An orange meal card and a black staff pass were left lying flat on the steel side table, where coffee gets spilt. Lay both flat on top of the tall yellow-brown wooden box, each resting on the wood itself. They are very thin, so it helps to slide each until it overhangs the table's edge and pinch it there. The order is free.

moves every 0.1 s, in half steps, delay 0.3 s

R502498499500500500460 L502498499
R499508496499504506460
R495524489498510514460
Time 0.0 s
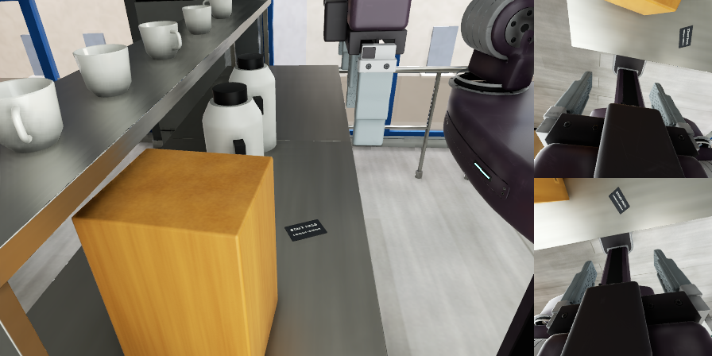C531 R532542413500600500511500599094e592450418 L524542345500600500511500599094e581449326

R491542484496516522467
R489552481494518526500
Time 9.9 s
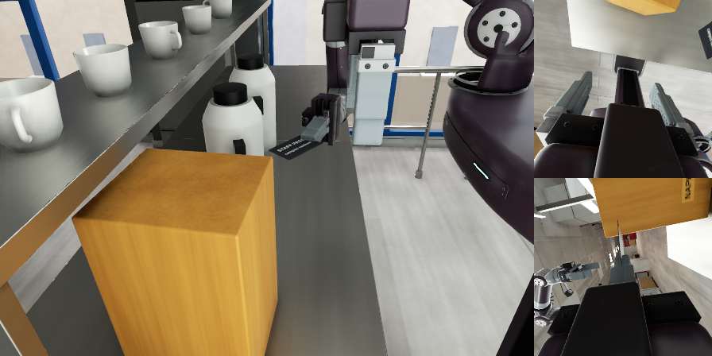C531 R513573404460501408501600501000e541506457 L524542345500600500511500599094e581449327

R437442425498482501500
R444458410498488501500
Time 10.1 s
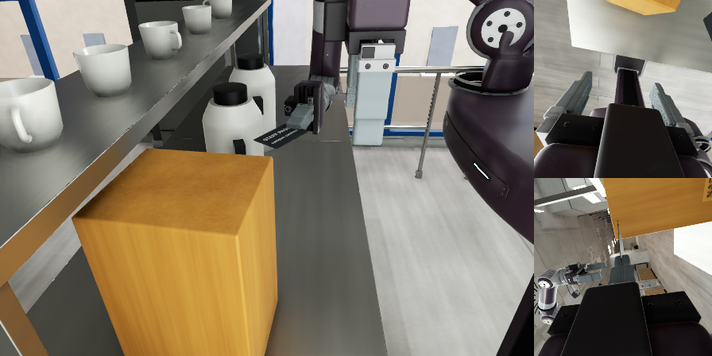C531 R506565399468501405501600501000e538499450 L524542345500600500511500599094e581449327

R451476403498494501500
R466494411
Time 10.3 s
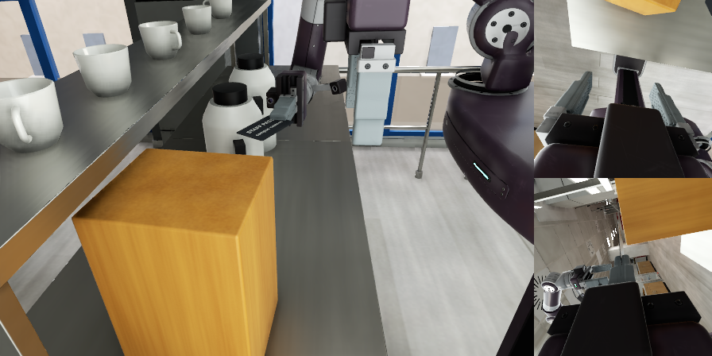C531 R499559392476501403501600501000e536494442 L524542345500600500511500599094e581449326

R480506431
R493506463
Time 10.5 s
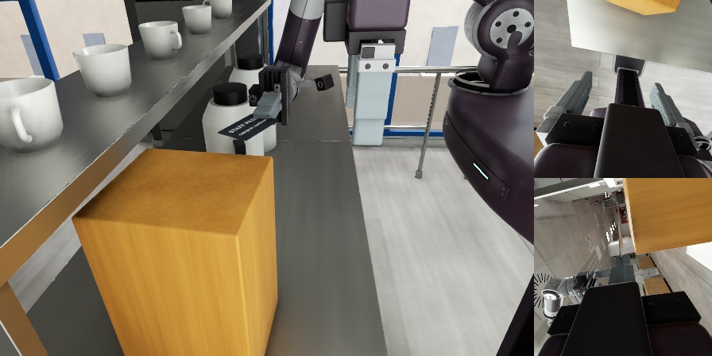C531 R493555382480501402500600501000e534492435 L524542345500600500511500599094e581449326

R499502488
hold
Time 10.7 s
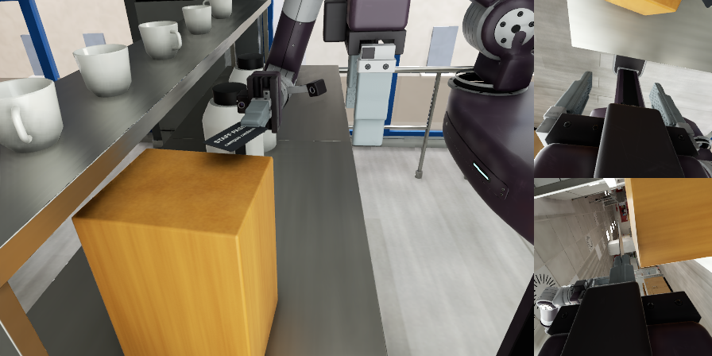C531 R491555375480501402500600500000e532493428 L524542345500600500511500599094e581449326

hold
hold
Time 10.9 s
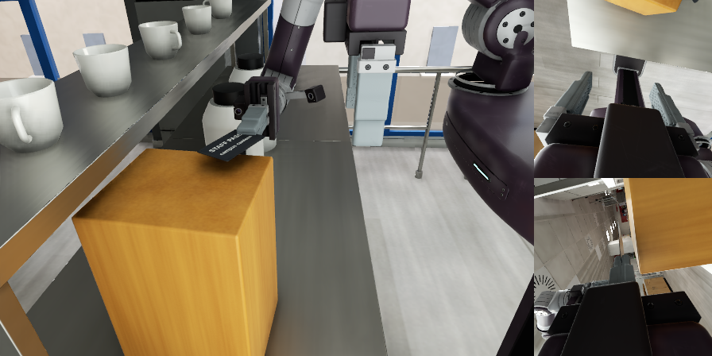C531 R489556370480500402500600500000e531494425 L524542344500600500511500599094e581449326

hold
R499516498
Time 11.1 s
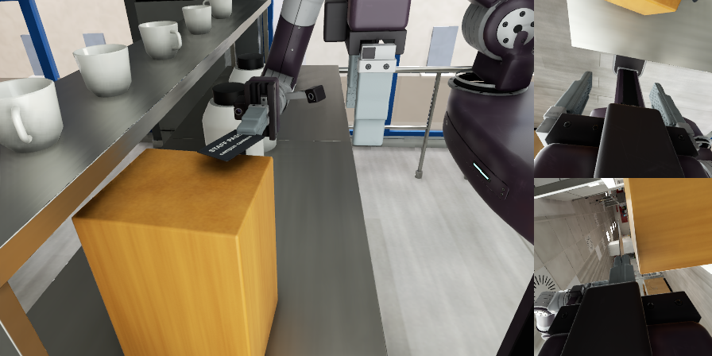C531 R489556370480500402500600500000e531494425 L524542345500600500511500599094e581449326

R498530497
R500530497
R502520499
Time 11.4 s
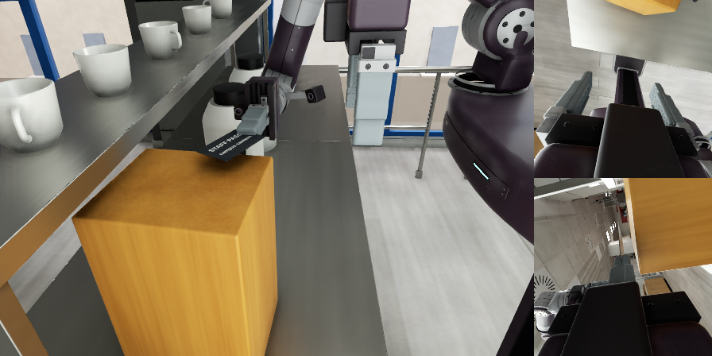C531 R489556370480500402500600500000e531494425 L524542345500600500511500599094e581449326

R502510499
hold
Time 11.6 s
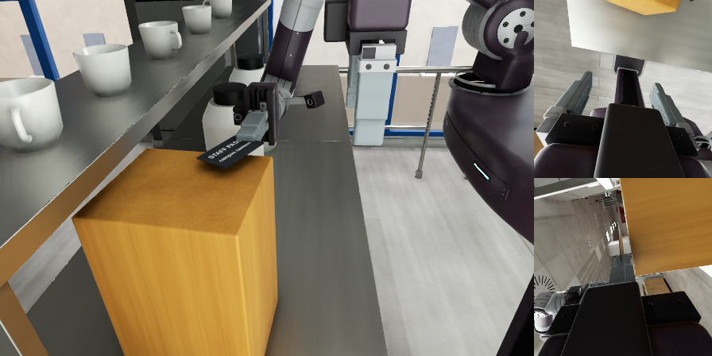C531 R489559370480500402500600500000e530497425 L524542345500600500511500599094e581449326

hold
hold
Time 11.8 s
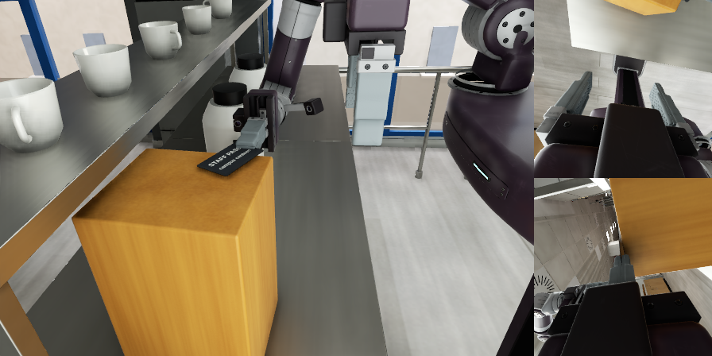C531 R489561370480500402500600500000e529499425 L524542345500600500511500599094e581449326

R503500500500498500540
R503500500500498500540
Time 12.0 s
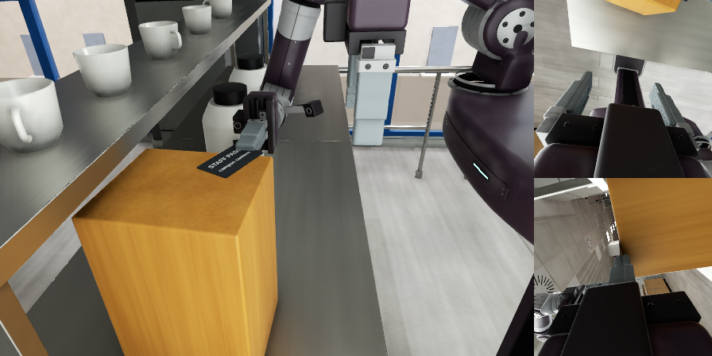C531 R489562370480500402500600500000e529499425 L524542345500600500511500599094e581449326

R503498500501500502535
hold
